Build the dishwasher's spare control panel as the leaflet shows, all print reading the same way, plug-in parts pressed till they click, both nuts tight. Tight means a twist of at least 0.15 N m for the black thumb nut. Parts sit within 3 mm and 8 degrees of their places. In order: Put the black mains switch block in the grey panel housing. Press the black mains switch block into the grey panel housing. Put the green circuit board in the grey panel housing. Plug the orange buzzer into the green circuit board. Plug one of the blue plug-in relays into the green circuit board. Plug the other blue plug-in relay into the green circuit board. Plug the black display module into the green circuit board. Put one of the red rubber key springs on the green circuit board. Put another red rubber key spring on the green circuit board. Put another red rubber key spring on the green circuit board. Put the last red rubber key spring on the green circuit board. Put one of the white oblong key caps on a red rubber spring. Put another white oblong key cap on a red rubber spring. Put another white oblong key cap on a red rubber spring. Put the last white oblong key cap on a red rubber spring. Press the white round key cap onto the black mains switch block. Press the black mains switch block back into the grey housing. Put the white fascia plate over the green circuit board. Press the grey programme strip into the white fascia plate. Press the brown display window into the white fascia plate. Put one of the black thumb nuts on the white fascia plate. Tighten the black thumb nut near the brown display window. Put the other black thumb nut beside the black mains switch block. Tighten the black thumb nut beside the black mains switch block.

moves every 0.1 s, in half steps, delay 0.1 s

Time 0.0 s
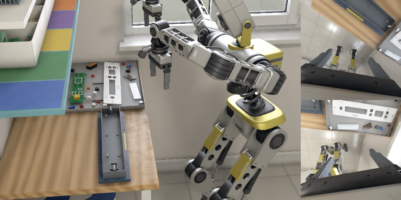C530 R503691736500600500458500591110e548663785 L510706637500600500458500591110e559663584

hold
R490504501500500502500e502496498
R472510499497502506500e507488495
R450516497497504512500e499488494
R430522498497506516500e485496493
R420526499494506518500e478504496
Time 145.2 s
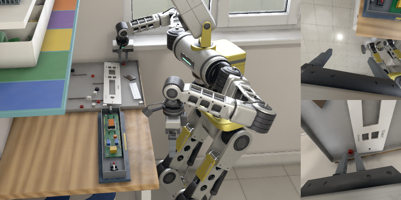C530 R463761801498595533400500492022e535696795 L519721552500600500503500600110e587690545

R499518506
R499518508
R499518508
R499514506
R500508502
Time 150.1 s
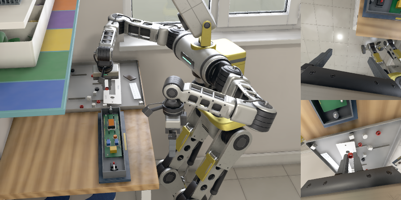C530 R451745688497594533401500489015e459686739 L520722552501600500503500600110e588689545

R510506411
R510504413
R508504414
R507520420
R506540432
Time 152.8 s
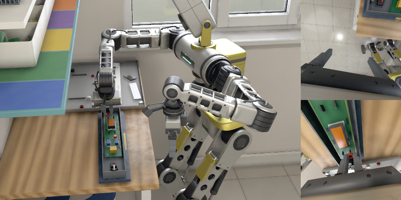C530 R455758658496595532401500488015e457693711 L519721552500600500503500600110e588688545

R500508502
R500508500
R500510500
R500510500
R500508500
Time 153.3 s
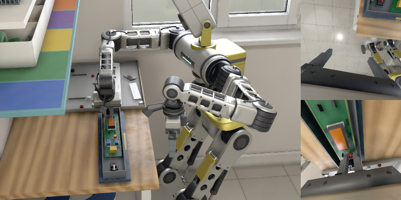C530 R455760658496595532401500488015e457694711 L519721552500600500503500600110e588688545

R500506500
hold
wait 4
R500502500
R500504500
hold
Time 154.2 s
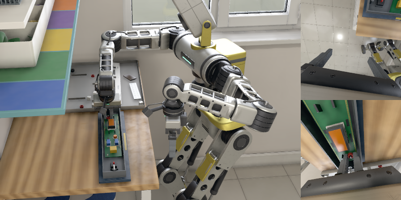C530 R455761658496595532401500488015e457695711 L519721552500600500503500600110e588688545

hold
hold
R500500500500500500515
R500500500500500500505
hold
hold
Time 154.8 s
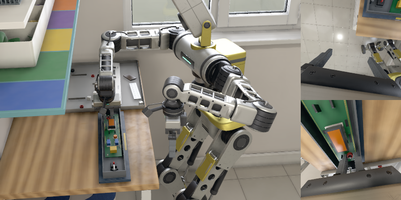C530 R455761658496595532401500488020e457695711 L519721552500600500503500600110e588688545

hold
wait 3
R500480496
R501460494
R494438501494500499500
R486432517490500499500
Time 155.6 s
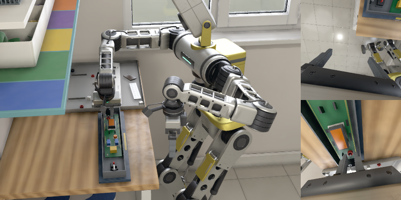C530 R455757657496595532401500488020e457693711 L519721552500600500503500600110e588688545

R478454542486502499500
R476486566484504499500e501490595
R475500578484502497500
R475500580484502497500
R473500580484502499500
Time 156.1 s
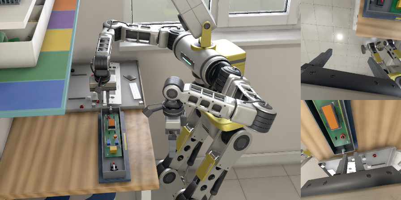C530 R449748670498598520401500489020e458688731 L519721552500600500503500600110e588689545

R472506582486502499500
R473512580486502499500
R473520576486502499500
R474532570488502499500
R476544560490502499500e533512553
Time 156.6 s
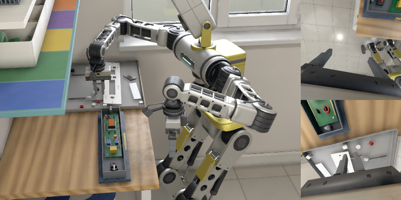C530 R442750692500600505400500491020e466692757 L519721552500600500503500600110e588689545

R487546535494500499500
R497540512
R502524500
R500508498
hold
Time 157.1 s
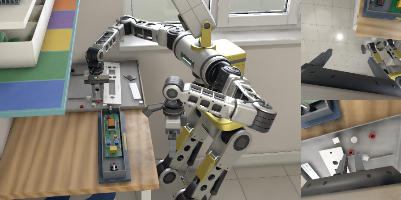C530 R439760700500600500400500491020e471696764 L519721552500600500503500600110e588689545

R500500500
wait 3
R500504500
R502508498
R502514498
R500518498
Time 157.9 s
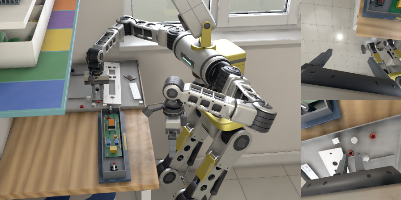C530 R439761700500600500400500491020e471696764 L519721552500600500503500600110e588689545

R500520498
R498520498
R498516500
R500510502500502498500
hold
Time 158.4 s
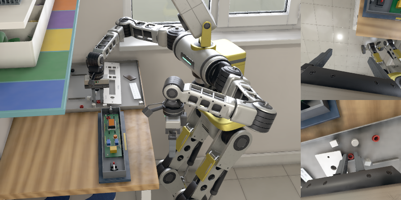C530 R439766699500600500400500491020e470698763 L519721552500600500503500600110e588689545

R500502500500500500500
R500500500500500500480
hold
R500500500
hold
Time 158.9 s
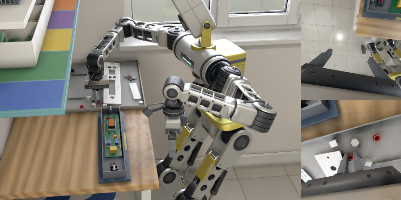C530 R439767700501600500400501492016e470698763 L519721552500600500503500600110e588689545

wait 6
R500482500
R500460498
R501442488500498502500
R504432476
R512434459
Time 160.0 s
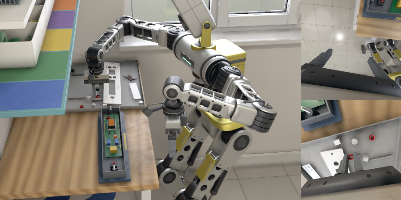C530 R440757698500600500400500491016e470696763 L519721552500600500503500600110e588689545

R519444444e477474462
R522468430
R523488420
R524500416500498498500
R522504416
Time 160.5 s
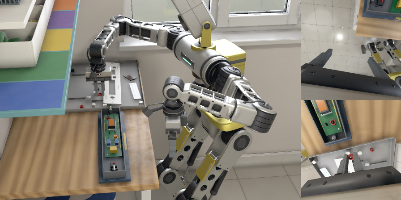C530 R445747680500600501400500491016e463691752 L519721552500600500503500600110e588689545

R524502418
R523500422498498502500e482492428
R521498422
R519500419
R522502416500498500500
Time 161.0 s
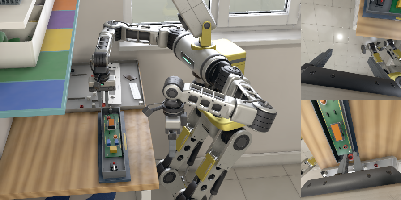C530 R451747658500600500401500490016e457690732 L519721552500600500503500600110e588689545

R524502412
R524502412
R520504415e509498419
R515514423e513502425
R512524433498498500500e514512435
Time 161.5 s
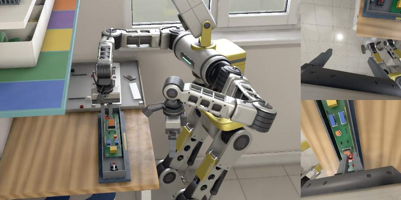C530 R457748634500600501401500489016e458691708 L519721552500600500503500600110e588689545

R506536460e510518461
R501540486
R500526498
hold
hold
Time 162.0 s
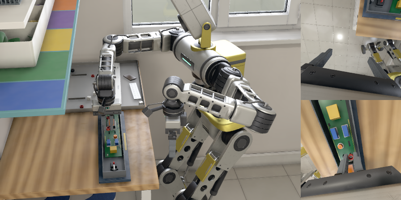C530 R458756627500600500401500488016e460694699 L519721552500600500503500600110e587690545

hold
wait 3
R500502502
R502506504
R504508504500502500500
R502506504
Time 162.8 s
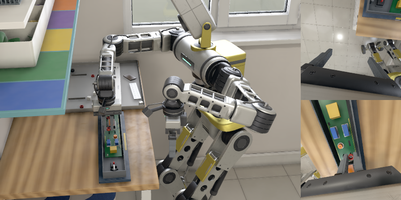C530 R458757628500600500401500488016e459695700 L519721552500600500503500600110e587690545

hold
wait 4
R500502500
hold
R500504500
R500504500
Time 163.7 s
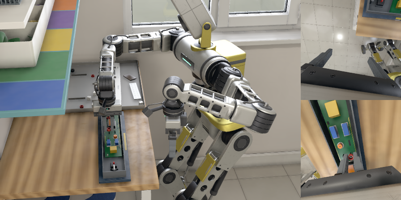C530 R458758628500600500401500489016e459695700 L519721552500600500503500600110e587690545

R500506500
R500508500
R500510500
R500510500
R500510500
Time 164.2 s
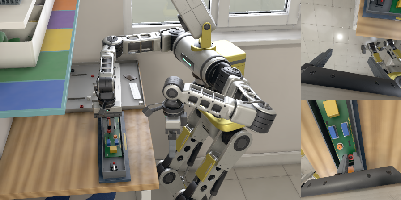C530 R458760628500600500401500489016e459696700 L519721552500600500503500600110e587690545

R502510500
R502508500
hold
R500502500
hold
